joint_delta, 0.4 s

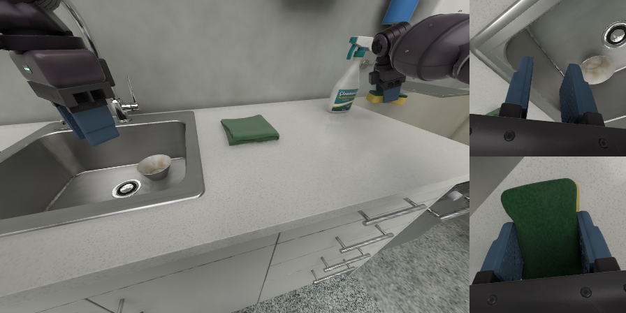R joints 126 87 -78 47 70 -99 -73, 782 -698 1011, -11 -43 -90, -86 50 -13, 54. L joints 151 75 -86 119 115 -91 31, 623 131 1048, 0 0 -100, 70 71 0, 30. Torso joints 62. Camera 354 -22 1157, 79 -21 -58, -25 -97 0

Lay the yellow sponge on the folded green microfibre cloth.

R518516472589526484550498 L498500499500499501499500
